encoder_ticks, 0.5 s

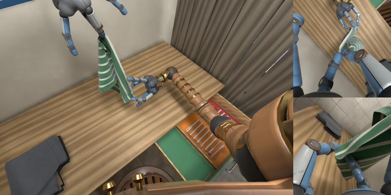R joints 57 31 -75 82 113 -90 1, 572 -53 1045, -28 95 -11, 96 28 0, 30, tips 0 -24 179, 146 0 158, 0 26 179, -146 0 157. L joints 34 94 -63 111 100 -96 103, 613 22 1434, 11 -27 -96, -91 -41 1, 0, tips 0 10 181, 116 0 177, 4 -9 181, -115 0 177. Torso joints 508. Base. Head -15 57. Camera 105 -19 1739, 52 -14 -84, -26 -97 0
2696,2400,1192,2986,3339,1025,2058,30,0,-24,179,146,0,158,0,26,179,-146,0,157,2440,3116,1326,3306,3186,953,3219,0,0,10,181,116,0,177,4,-9,181,-115,0,177,508,0,0,2048,1878,2696

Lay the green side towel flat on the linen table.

2696,2400,1192,2986,3339,1025,2058,14,0,-16,179,146,0,158,0,17,179,-146,0,158,2440,3116,1326,3306,3186,953,3219,0,0,-3,174,116,0,176,0,8,172,-115,0,177,508,0,0,2048,1877,2697
